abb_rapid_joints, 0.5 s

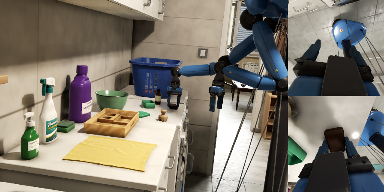R joints -26 38 43 0 -81 78, 585 34 25, 0 0 -100, -79 -62 0, 54. L joints 14 -37 142 0 -105 -14, 203 246 105, 0 0 -100, 0 -100 0, 94. Torso joints 780. Base. Camera -463 1979 479, 54 -82 -18, -82 -56 7
T_ROB_R: MoveAbsJ [-26.3,38.4,42.8,0.1,-81.1,78.1], vmax, fine, tool0;
T_ROB_R: g_MoveTo 53.8;
T_ROB_L: MoveAbsJ [14.2,-37.3,142.0,0.0,-104.6,-14.2], vmax, fine, tool0;
T_ROB_L: g_MoveTo 94.0;
Set_torso [780.0];
Set_base [0.0,0.0,0.0];

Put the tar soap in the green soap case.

T_ROB_R: MoveAbsJ [-26.2,38.6,43.1,0.1,-81.5,78.1], vmax, fine, tool0;
T_ROB_R: g_MoveTo 48.7;
T_ROB_L: MoveAbsJ [12.6,-34.4,140.7,0.1,-106.2,-16.9], vmax, fine, tool0;
